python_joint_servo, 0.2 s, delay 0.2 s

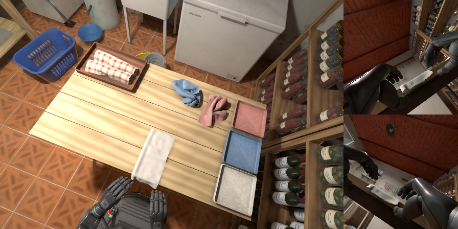R joints 21 43 -93 109 -100 -73 124, 332 -67 -4, 87 38 -31, 28 12 95, 30, tips 15 24 124, 21 69 126, 4 69 125, -13 70 122, -28 72 109. L joints -32 -2 -9 109 -34 36 27, 331 61 -5, 87 -38 -31, -28 14 -95, 50, tips 15 -14 124, 21 -79 125, 4 -79 125, -13 -80 122, -27 -82 109. Torso joints 330. Base. Camera 385 -48 858, 39 5 -92, 34 -93 9
right.servo_j([0.374, 0.757, -1.616, 1.905, -1.750, -1.266, 2.161])
right.gripper.move(0.030)
right.move_thumb(0.015, 0.024, 0.124)
right.move_index(0.021, 0.069, 0.126)
right.move_middle(0.004, 0.069, 0.125)
right.move_ring(-0.013, 0.070, 0.122)
right.move_little(-0.028, 0.072, 0.109)
left.servo_j([-0.559, -0.037, -0.158, 1.907, -0.593, 0.621, 0.474])
left.gripper.move(0.050)
left.move_thumb(0.015, -0.014, 0.124)
left.move_index(0.021, -0.079, 0.125)
left.move_middle(0.004, -0.079, 0.125)
left.move_ring(-0.013, -0.080, 0.122)
left.move_little(-0.027, -0.082, 0.109)
torso.move(0.330)
base.move(0.000, 0.000, 0.000)

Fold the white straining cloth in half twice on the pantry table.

right.servo_j([0.377, 0.753, -1.614, 1.899, -1.747, -1.263, 2.163])
right.move_middle(0.004, 0.070, 0.125)
right.move_little(-0.027, 0.072, 0.109)
left.servo_j([-0.553, -0.037, -0.157, 1.900, -0.591, 0.622, 0.474])
left.gripper.move(0.049)
left.move_thumb(0.015, -0.015, 0.124)
left.move_middle(0.004, -0.078, 0.125)
left.move_ring(-0.013, -0.079, 0.122)
left.move_little(-0.027, -0.080, 0.109)
